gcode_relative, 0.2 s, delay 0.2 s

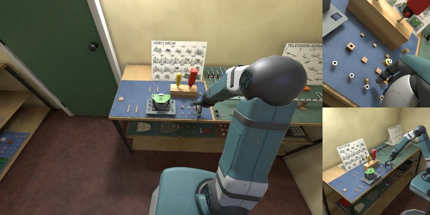R 516 38 47, -26 -1 -97, 97 5 -26, 50, tips 15 2 124, 15 91 125, 7 43 74. Base. Head 10 53. Camera 13 186 729, 59 11 -80, 18 -98 0

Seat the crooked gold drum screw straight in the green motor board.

G91 G1 X-0.6 Y0.5 Z-7.2 A-0.1 B0.0 C0.5 S50.0
